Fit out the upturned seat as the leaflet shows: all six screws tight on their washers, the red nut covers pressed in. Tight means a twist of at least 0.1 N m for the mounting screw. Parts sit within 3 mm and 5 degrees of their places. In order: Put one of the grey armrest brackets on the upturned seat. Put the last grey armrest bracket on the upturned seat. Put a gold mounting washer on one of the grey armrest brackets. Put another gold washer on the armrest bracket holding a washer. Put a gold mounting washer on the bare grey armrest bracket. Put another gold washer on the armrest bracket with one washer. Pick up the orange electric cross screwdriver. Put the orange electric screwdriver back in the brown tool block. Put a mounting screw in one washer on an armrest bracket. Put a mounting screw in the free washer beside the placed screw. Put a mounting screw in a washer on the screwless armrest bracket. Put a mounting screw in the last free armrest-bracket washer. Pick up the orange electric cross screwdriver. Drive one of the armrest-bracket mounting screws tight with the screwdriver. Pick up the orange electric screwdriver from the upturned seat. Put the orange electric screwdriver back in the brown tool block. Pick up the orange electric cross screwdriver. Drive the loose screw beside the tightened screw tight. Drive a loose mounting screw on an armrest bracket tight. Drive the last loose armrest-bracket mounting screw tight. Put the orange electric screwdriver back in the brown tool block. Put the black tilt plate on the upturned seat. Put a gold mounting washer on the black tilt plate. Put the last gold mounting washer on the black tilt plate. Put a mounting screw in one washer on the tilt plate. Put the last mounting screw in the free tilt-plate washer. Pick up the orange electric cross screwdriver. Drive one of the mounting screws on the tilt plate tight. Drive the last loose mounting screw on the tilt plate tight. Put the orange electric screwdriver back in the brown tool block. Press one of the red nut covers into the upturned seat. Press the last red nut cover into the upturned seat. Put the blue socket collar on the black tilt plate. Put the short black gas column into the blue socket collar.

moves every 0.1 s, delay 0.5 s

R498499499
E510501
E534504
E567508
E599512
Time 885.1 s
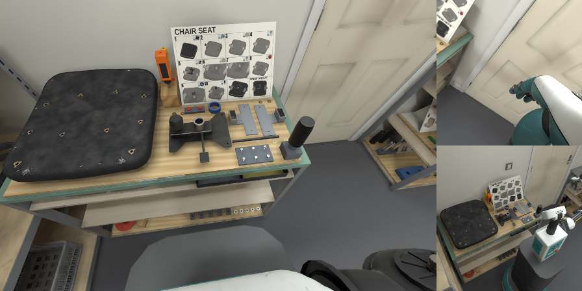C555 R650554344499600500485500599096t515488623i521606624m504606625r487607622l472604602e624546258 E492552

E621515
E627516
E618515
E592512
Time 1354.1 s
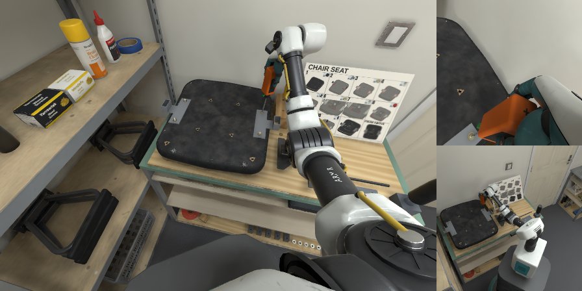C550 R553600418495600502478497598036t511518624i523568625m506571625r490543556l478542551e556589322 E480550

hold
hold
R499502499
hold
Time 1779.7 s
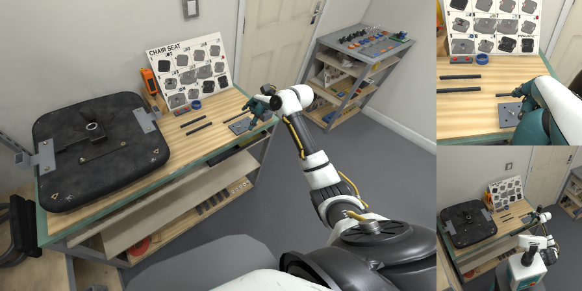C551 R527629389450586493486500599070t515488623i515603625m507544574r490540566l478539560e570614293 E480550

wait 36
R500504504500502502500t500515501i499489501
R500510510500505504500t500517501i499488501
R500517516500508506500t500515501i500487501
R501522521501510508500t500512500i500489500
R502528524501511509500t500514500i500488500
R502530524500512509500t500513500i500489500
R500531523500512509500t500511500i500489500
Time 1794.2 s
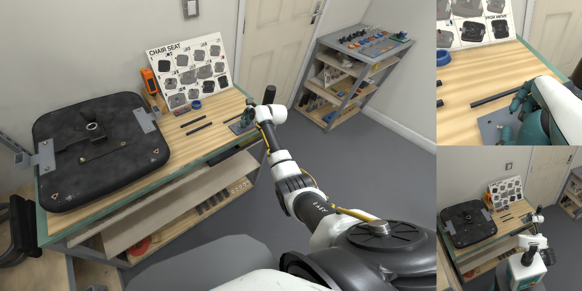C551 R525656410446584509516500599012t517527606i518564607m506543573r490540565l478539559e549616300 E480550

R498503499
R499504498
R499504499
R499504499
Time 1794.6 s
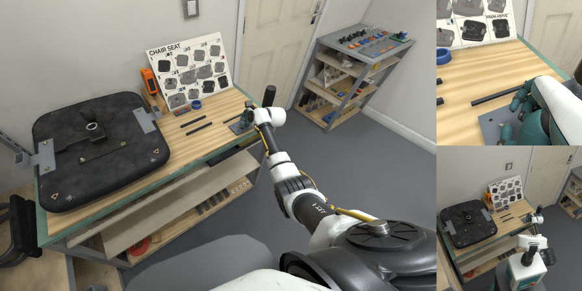C551 R524658410446583510516498599011t517528607i518566608m506543574r490540566l478539560e548617299 E480550

R499503499
R500504498
R500504499
R499502499
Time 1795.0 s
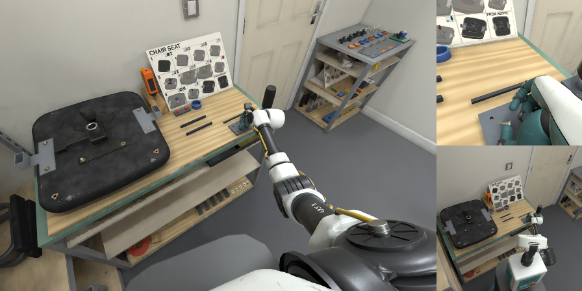C551 R524660410446583510516498599012t517528607i518566608m506543574r490540566l478539560e548617299 E480550

hold
hold
hold
R500499499
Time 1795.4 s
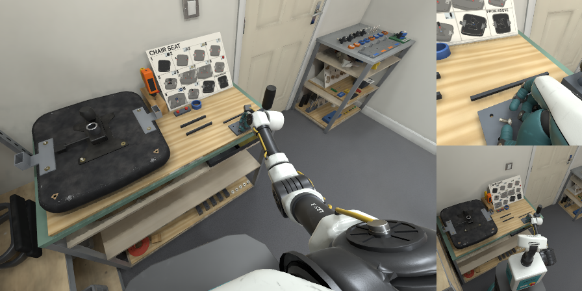C551 R524663410446583510516498599012t517528607i518566608m506543574r490540566l478539560e547617300 E480550

R500501499
R501502498
R500502498
hold
R499499499
R499499499
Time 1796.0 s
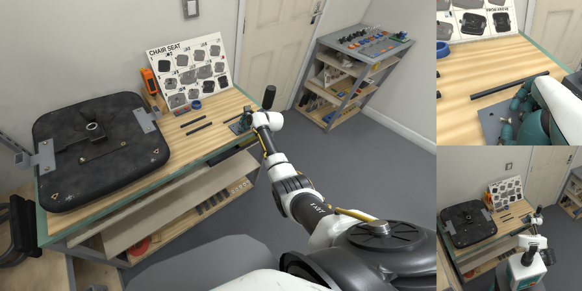C551 R524663410446583510516498599012t517528607i518566608m506543574r490540566l478539560e547617300 E480550

hold
R499499499
hold
R500499498
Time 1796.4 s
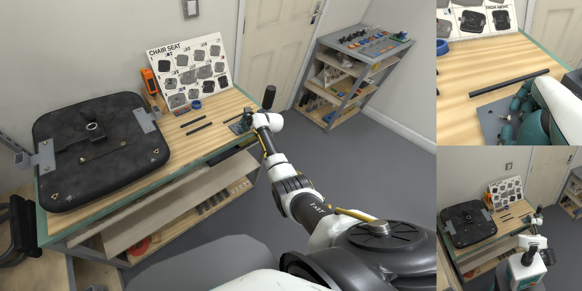C551 R524665410446583510516498599012t517528607i518566608m506543574r490540566l478539560e547617300 E480550

R500499498
hold
R500499499
hold
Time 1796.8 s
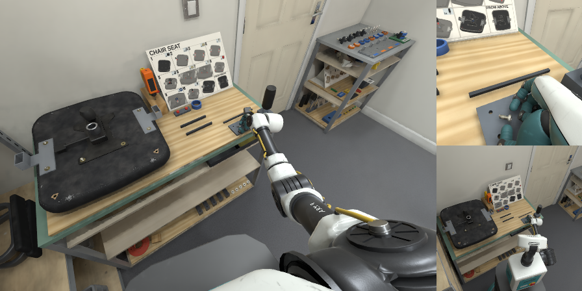C551 R524665410446583510516498599012t517528607i518566608m506543574r490540566l478539560e546617300 E480550

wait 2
R499500499500501500500
R499500499499502500500
R498500499499502500500
R498500500499502500500
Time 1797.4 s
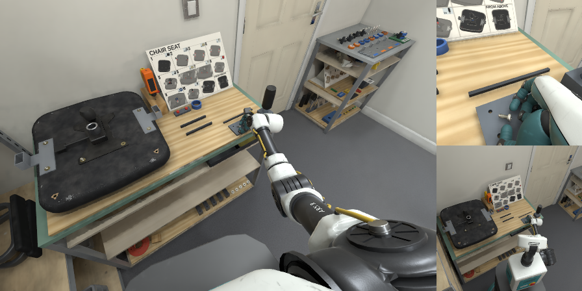C551 R524666410446583510516498599012t517528607i518566608m506543574r490540566l478539560e546617300 E480550

R498500499499501500500
hold
hold
Rt500505500i500495500
hold
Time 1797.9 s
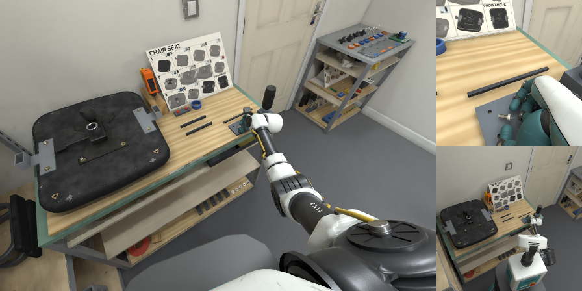C551 R524666410446584510518499598012t517528606i518566608m506543574r490540566l478539560e546617300 E480550

R498500499i500495500
Ri501495500
R498500498i501495500
Rt500501500i501495500
Rt500502500i500495500
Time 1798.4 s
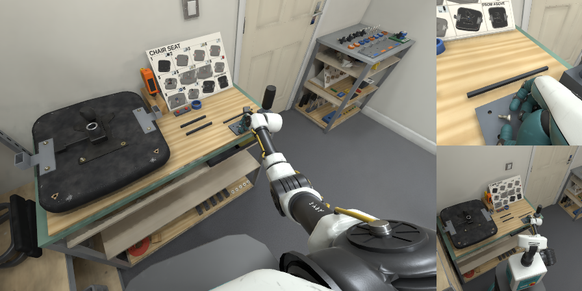C551 R524666410446584510519500598011t517528606i518566608m506543574r490540566l478539560e545617301 E480550

Rt500503500i500495500
Rt500499500i500499500
Rt500501498i501498498m500500499r500500499l501500499
Rt500503498i501497498m500500497r500500497l501500497
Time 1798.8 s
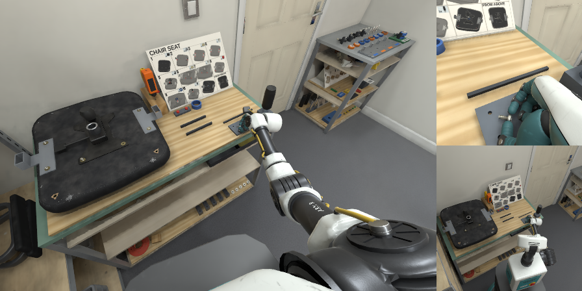C551 R524666410446584510519500598003t518533606i519559608m506543574r490540566l478539560e545616301 E480550

hold
Ri500497499m500500497r500500497
Rt500503499m500500497r500500497l500500498
Rm500500497r500500497l500500498
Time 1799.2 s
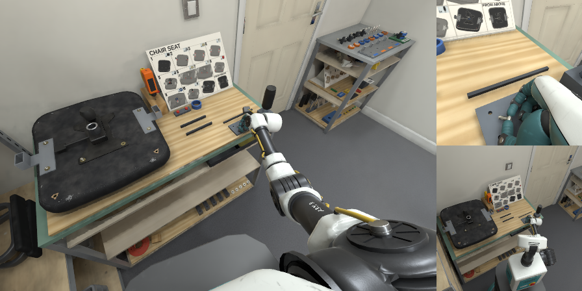C551 R524666410446584510519500598001t518534607i519556608m506543574r490540566l478539560e545616301 E480550

Ri500496498m500500497r500500497l500500498
Rm500500497r500500497l500501498
R499499498
R499498498m500500497r500501498l500501498
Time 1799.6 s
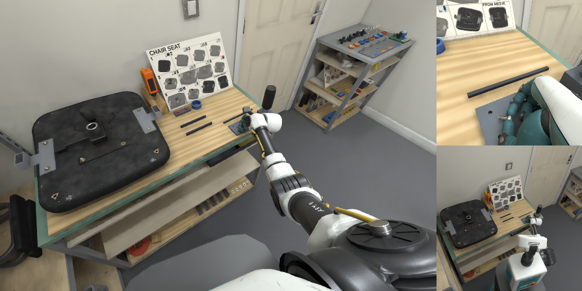C551 R524666410446584510518500598000t518535605i519556607m506543571r490540563l479539557e545616301 E480550

R499497498
Ri500497499m500501499r500501499l500501499
R499496498t500501500i500498499m500501501r499501500
R499495498m500500502r499501501l501500501
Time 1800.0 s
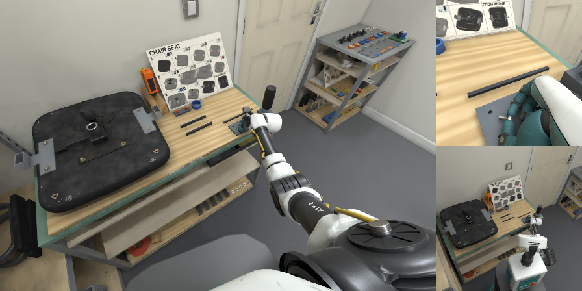C551 R524666410446584510518500598000t518535605i519555607m506544567r490540559l479540554e545616301 E480550

R499495499m500500502l501499502
R499495499m500500502r500500502
R499495499
hold
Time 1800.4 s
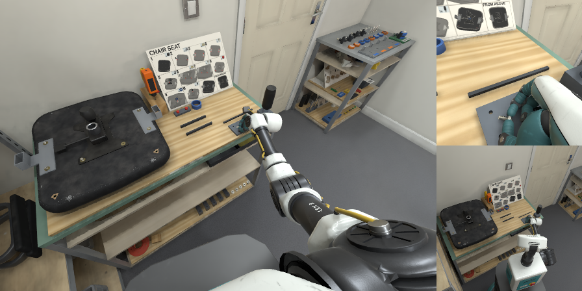C551 R524666410446584510518500598000t518535606i519555608m506544565r490541558l478541552e545617300 E480550

R499497499
hold
hold
hold
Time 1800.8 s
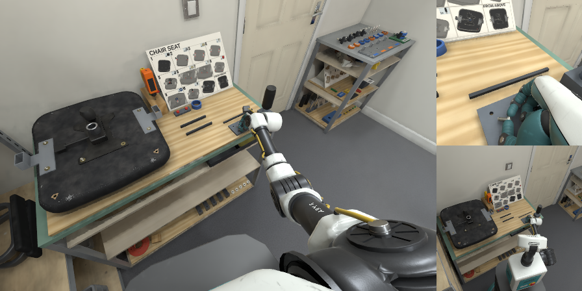C551 R524664410446584510518500598000t518535606i519555608m506544567r490541560l479540554e546617300 E480550

hold
hold
R499497498
hold
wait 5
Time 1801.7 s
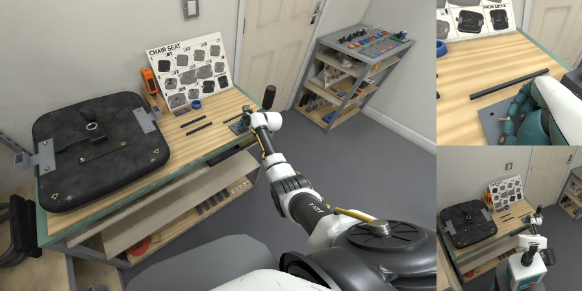C551 R523664410446584510518500598000t518535606i519555608m506544567r490541560l479540554e546617300 E480550

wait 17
R499494499500500498500
R498489498499501495500
R497483497499501492500
R497479497499501490500
R497479496498502488500
R496480495498502487500
R495481495498502487500
R494481495498502487500
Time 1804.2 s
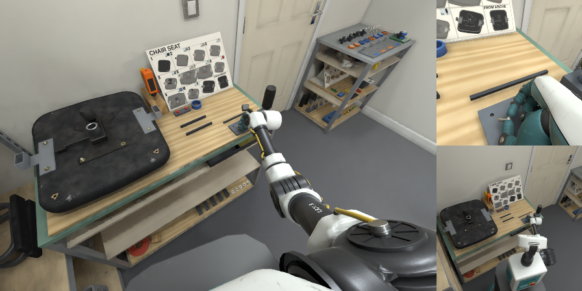C552 R523662410449585510519500598000t518535606i519555608m506544567r490541560l479540554e545617300 E480550

R494482495497502487500
R494484494497502487500
R495484495498501487500
R495484495498501487500
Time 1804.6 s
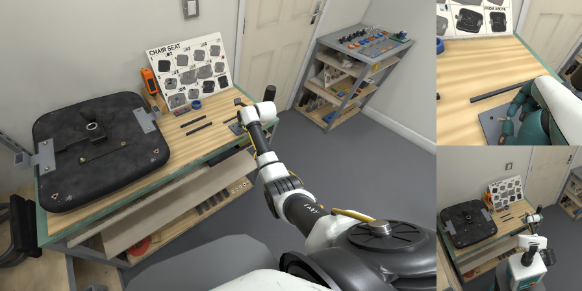C551 R523655408463593509521499598000t518535606i519555608m506544567r490541560l479540554e541618299 E480550

R494485494498502487500
R494485494498502487500
R494486494497502486500
R494486494497502486500
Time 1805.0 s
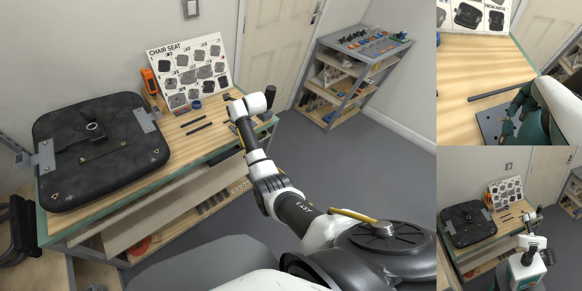C551 R522649406481598506524499597000t518535606i519555608m506544567r490541560l479540554e533617301 E480550

R494485494498502487500
R495486494498502487500
R495486494498502487500
R495487494498501487500
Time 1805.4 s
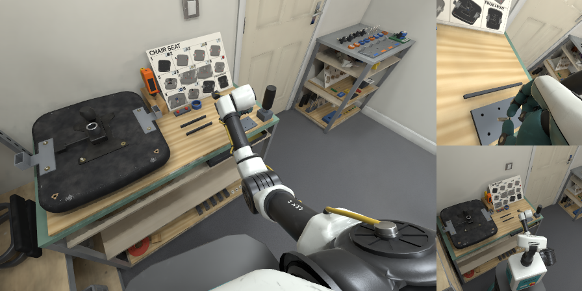C551 R521643404499600504526497597000t518535606i519555608m506544567r490541560l479540554e526615302 E480550

R495487495498501488500
R495488496498501490500
R497491496498501492500
R498493497499501494500
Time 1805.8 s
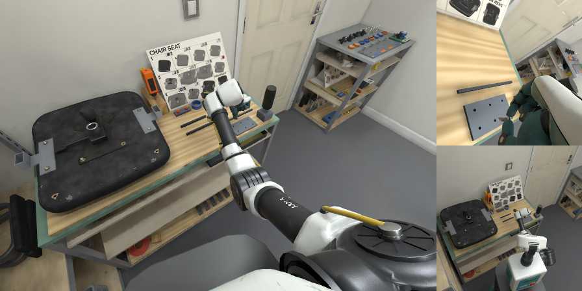C552 R519638402518598500528495596000t518535606i519555608m506544567r490541560l479540554e518612303 E480550

R499496497
R499497498
hold
hold
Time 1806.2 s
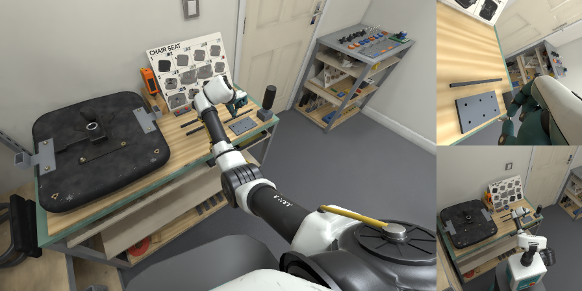C551 R518633401534594497528493596000t518535606i519555608m506544567r490541560l479540554e513609304 E480550

B500500503
B500501512
B500502524
B500503537
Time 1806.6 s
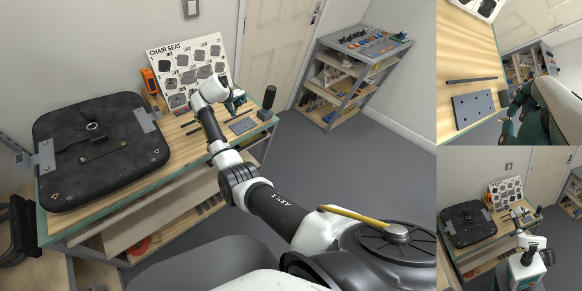C551 R518631400538592496529493595000t518535606i519555608m506544567r490541560l479540554e511608304 E480550

B500503548
B500504557
B499505565
B499505570
B499505574
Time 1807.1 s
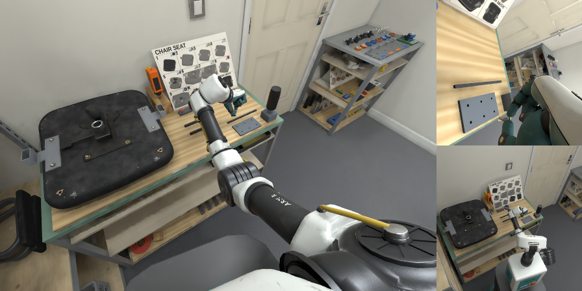C551 R516631400538592496528493596000t518535606i519555608m506544567r490541560l479540554e509608304 E480550

Rt500502499 B500505576
B500505575
B500505571
R500498499 B499505564
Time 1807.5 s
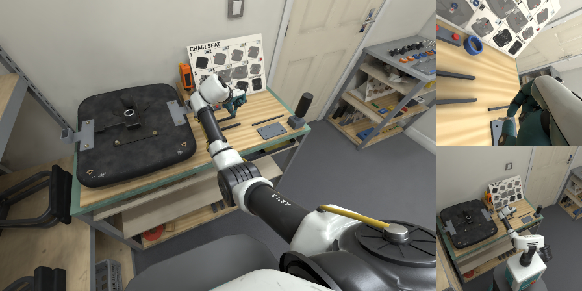C551 R517630400538592496527493596000t518535606i519555608m506544567r490541560l479540554e512606304 E480550

B499504557
B500503547
B500502536
B500502524
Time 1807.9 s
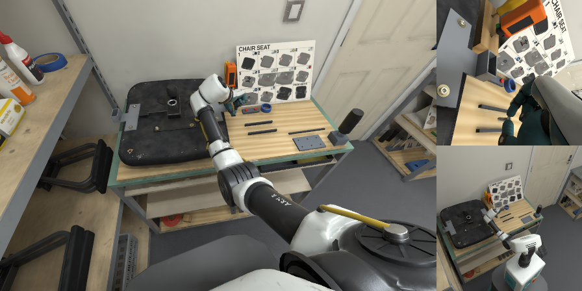C551 R519631401538592496528493596000t518535606i519555608m506544567r490541560l479540554e513608305 E480550

B500501511
hold
hold
hold
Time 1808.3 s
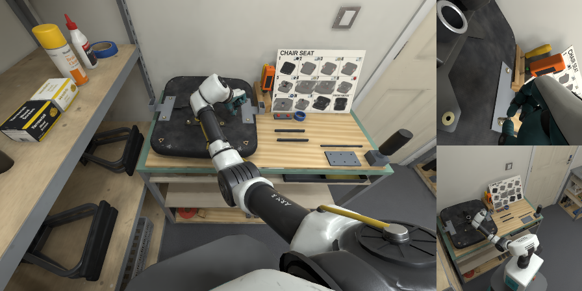C551 R516634402539592496528493596000t518535606i519555608m506544567r490541560l479540554e510611306 E480550

hold
hold
R500498499
R502498498 B500500502
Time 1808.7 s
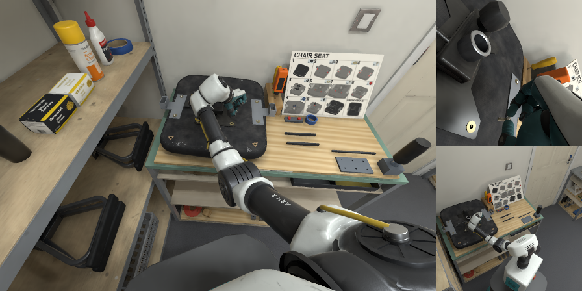C551 R522630401539592496528493596000t518535606i519555608m506544567r490541560l479540554e516607304 E480550

R505498498500501500500 B500500505
R508498497500502500500 B500500507
R511498497500502500500 B500499509
R513498496500502500500 B500499511
R516498496500503500500 B500500514
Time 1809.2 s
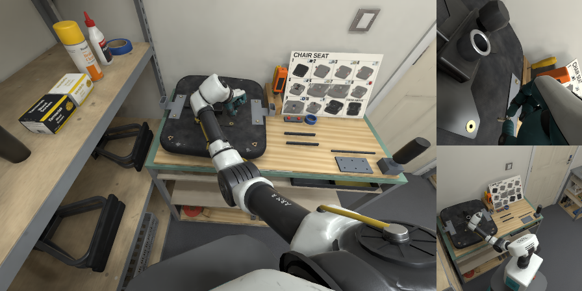C551 R522630401538592496528493596000t518535606i519555608m506544567r490541560l479540554e516607305 E480550

R519498496500504500500 B500500516
R520498495500504500500 B500499518
R522498494500504499500 B500499519
R524499493500504499500 B500499520
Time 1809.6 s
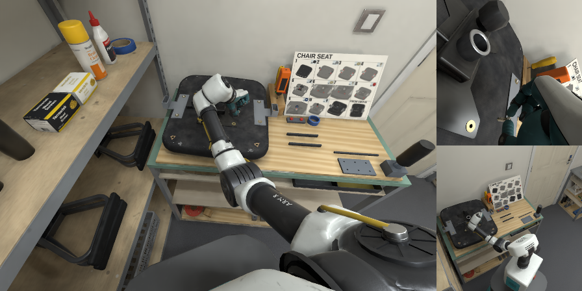C551 R525630400538592495530493595000t518535606i519555608m506544567r490541560l479540554e517608305 E480550

R525498492500505500500 B501499521
R526498492500505500500 B501499522
R526498492500505500500 B500499523
R527498491500505500500 B500499524
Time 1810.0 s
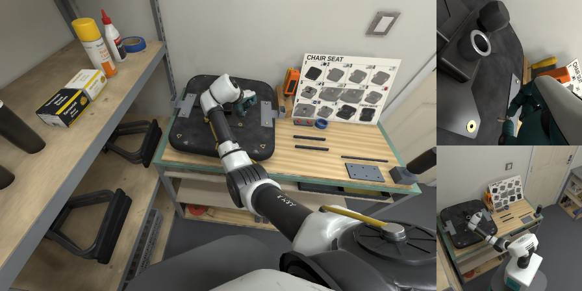C551 R532630399538592493534493594000t518535606i519555608m506544567r490541560l479540554e521610305 E480550

R527497489500505500500 B500499524
R526498489500505500500 B500499523
R525498490500505499500 B500499522
R525498490500505499500 B500499521
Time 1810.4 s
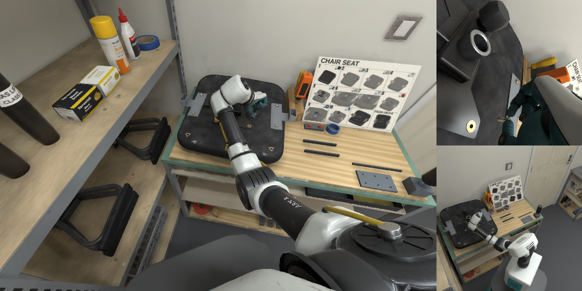C551 R542630397538592491540493591000t518535606i519555608m506544567r490541560l479540554e527612304 E480550

R523497490500504500500 B500499521
R521498490500504500500 B500499519
R519498490500504500500 B500499517
R517499490500503500500 B500499516
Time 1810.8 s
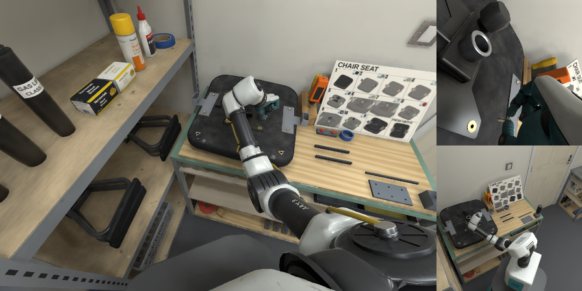C551 R550629392537592488547493588000t518535606i519555608m506544567r490541560l479540554e532613303 E480550

R515498492500503500500 B500500514
R513498493500503500500 B500500512
R509497494 B501500510
R507498495500501500500 B501499508
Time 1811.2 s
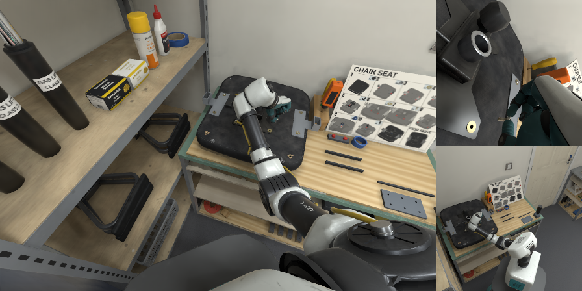C551 R561629389536592486552493585000t518535606i519555608m506544567r490541560l479540554e540615301 E480550

R505498497500501500500 B500499505
R503498497
hold
hold
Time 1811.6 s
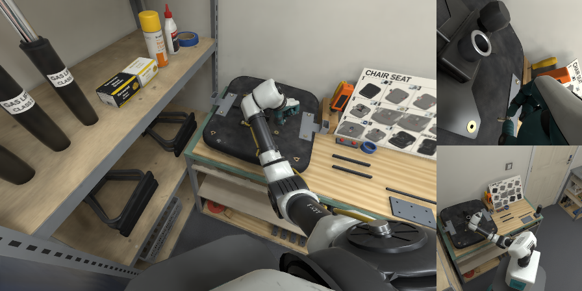C551 R567629385535592484556493582000t518535606i519555608m506544567r490541560l479540554e545616299 E480550

hold
hold
hold
R499499498499501498500
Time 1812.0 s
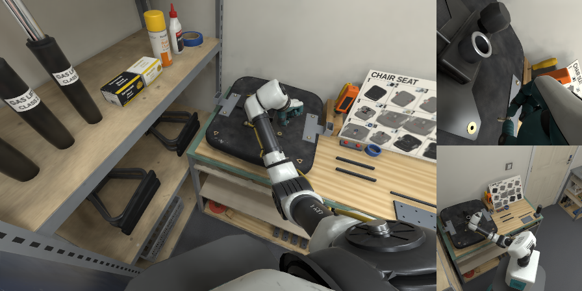C551 R571629384535592483558493581000t518535606i519555608m506544567r490541560l479540554e548616298 E480550

R498501498498503497500
R497503498497504495500
R496504498496506493500
R496506497495507492500
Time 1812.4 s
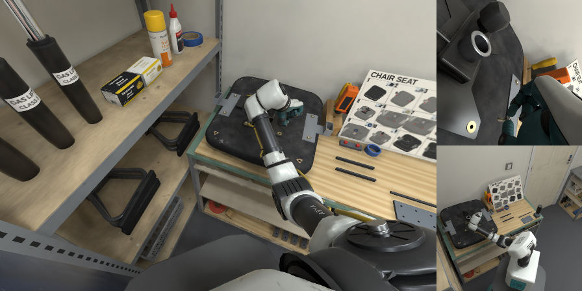C551 R570629384535592483558493581000t518535606i519555608m506544567r490541560l479540554e548616299 E480550

R496507497495507492500
R497506498495507492500
R496506498494507492500
R496506498494507492500
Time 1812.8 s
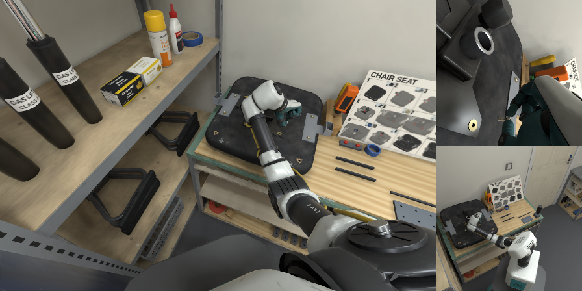C551 R570630383539590479561492579000t518535606i519555608m506544567r490541560l479540554e545615300 E480550

R496506498495506492500
R497506498496506493500
R497504498496505494500
R497503498497504495500
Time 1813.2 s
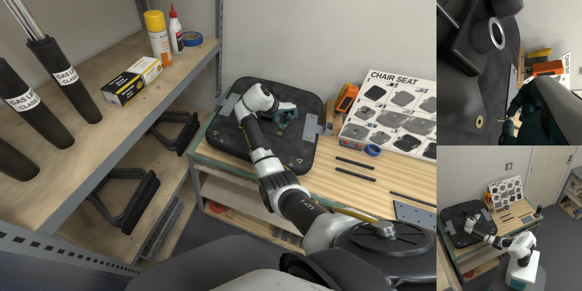C551 R569633382546583468568491573000t518535606i519555608m506544567r490541560l479540554e539613302 E480550

R498502498498503496500
hold
hold
hold
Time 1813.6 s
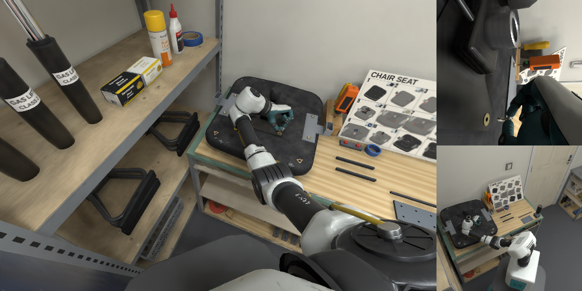C551 R568636381551575457573489567000t518535606i519555608m506544567r490541560l479540554e534610306 E480550

R499499499
R498501500
R496502500
R496502499
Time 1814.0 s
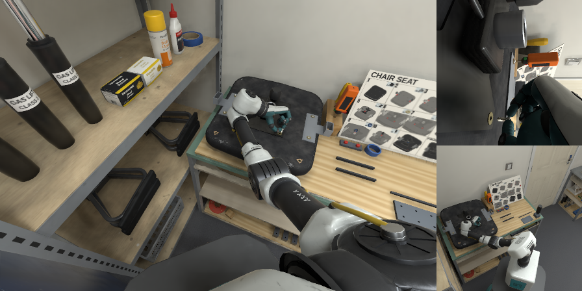C551 R567637381552572454575487565000t518535606i519555608m506544567r490541560l479540554e532607308 E480550

R497501499
R499501499
hold
hold
hold
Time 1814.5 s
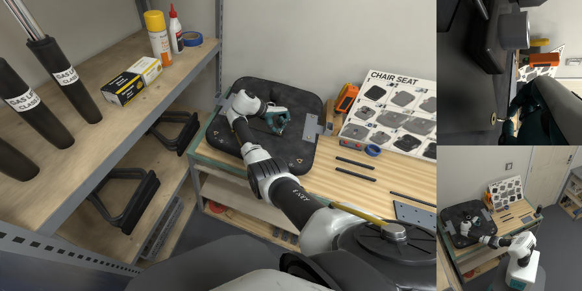C551 R567638381552571454575487565000t518535606i519555608m506544567r490541560l479540554e531607309 E480550

R499498499
hold
R499499499
hold
R499499499
R499499499
hold
R499499499
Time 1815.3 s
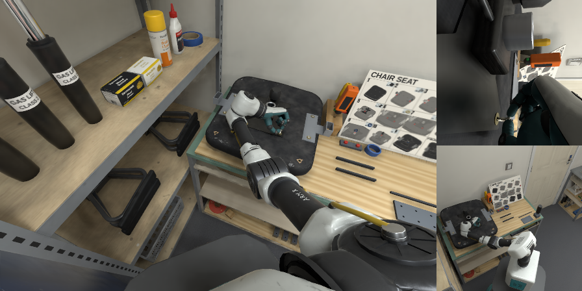C551 R566639382552572454575487565000t518535606i519555608m506544567r490541560l479540554e531607309 E480550

R500499498
R500500498
hold
hold
